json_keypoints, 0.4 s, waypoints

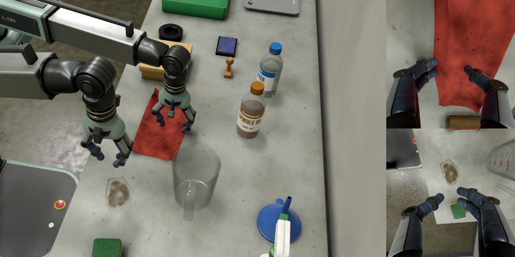R 582 -258 183, 2 0 -100, 100 -3 2, 24, tips 0 -21 145, 12 20 146, -12 20 147. L 685 13 24, 0 0 -100, -100 1 0, 50, tips 0 34 145, 12 -33 147, -12 -33 146. Camera 824 -842 991, -6 66 -75, 99 16 6
{"right": {"points": [580.0, -257.3, 302.5, 560.0, -257.0, 182.2, 603.8, -258.2, 182.9], "thumb": [0.0, -21.2, 145.3], "index": [11.5, 19.8, 146.3], "middle": [-11.5, 19.5, 146.6]}, "left": {"points": [685.3, 13.0, 144.5, 649.8, 13.2, 24.6, 719.9, 12.7, 24.3], "thumb": [0.0, 34.3, 145.3], "index": [11.5, -32.8, 146.7], "middle": [-11.5, -33.0, 146.4]}}

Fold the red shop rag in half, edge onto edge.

{"right": {"points": [580.0, -257.3, 302.5, 559.8, -256.9, 182.1, 604.0, -258.2, 182.8], "thumb": [0.0, -21.0, 145.1], "index": [11.5, 20.0, 146.2], "middle": [-11.5, 19.7, 146.3]}, "left": {"points": [684.6, 13.6, 139.2, 649.3, 13.7, 19.3, 719.3, 13.2, 19.1], "thumb": [0.0, 34.4, 145.0], "index": [11.5, -32.7, 146.5], "middle": [-11.5, -33.1, 146.4]}}
